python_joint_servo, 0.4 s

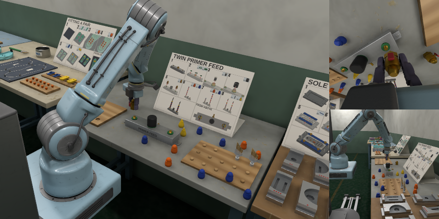R joints 22 40 45 116 -55 49 -124, 502 88 99, -1 0 -100, 32 95 0, 30. Torso joints 507. Base. Camera -342 -562 662, 76 45 -47, 54 -84 7
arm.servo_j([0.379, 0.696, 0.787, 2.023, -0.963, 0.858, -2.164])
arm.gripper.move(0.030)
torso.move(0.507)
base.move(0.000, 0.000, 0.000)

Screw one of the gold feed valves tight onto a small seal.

arm.servo_j([0.426, 0.741, 0.829, 2.030, -1.051, 0.871, -2.409])
arm.gripper.move(0.021)
